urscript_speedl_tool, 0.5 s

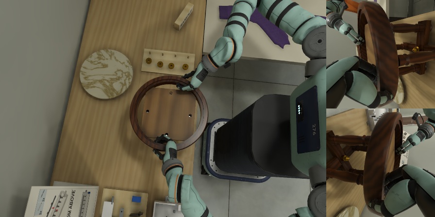R 85 825 318, -63 74 22, -34 0 -94, 16, tips 13 25 103, 18 54 105, 2 55 106. L -7 827 79, -63 75 23, -35 0 -94, 16, tips 13 -25 104, 19 -54 106, 5 -53 106. Base. Camera 1841, 2 97 25, 100 -2 0

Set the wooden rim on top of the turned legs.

speedl(in_tool([0.018, 0.007, 0.020, -0.01, -0.07, 0.00]), a=5) # right
rq_move(249) # right
set_thumb([0.000, 0.000, 0.000]) # right
set_index([0.000, 0.000, 0.000]) # right
set_middle([0.000, 0.000, 0.000]) # right
speedl(in_tool([0.016, 0.006, 0.015, 0.00, -0.07, 0.00]), a=5) # left
rq_move(251) # left
set_thumb([0.001, 0.000, 0.002]) # left
set_index([0.000, 0.000, 0.000]) # left
set_middle([0.000, 0.000, 0.000]) # left
set_base([0.000, 0.000, 0.000])
